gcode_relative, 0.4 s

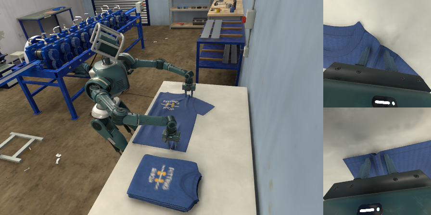R 559 -307 815, 0 1 -100, -100 1 0, 39. L 561 311 814, -1 1 -100, 100 0 -1, 39. Base. Camera 823 -1233 1817, -26 77 -58, 96 27 -7

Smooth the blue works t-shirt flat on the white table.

T1 G91 G1 X0.1 Y0.3 Z0.3 A-0.1 B-0.2 C0.0 S38.3
T2 G91 G1 X-0.2 Y0.5 Z0.5 A0.0 B0.1 C0.0 S38.8
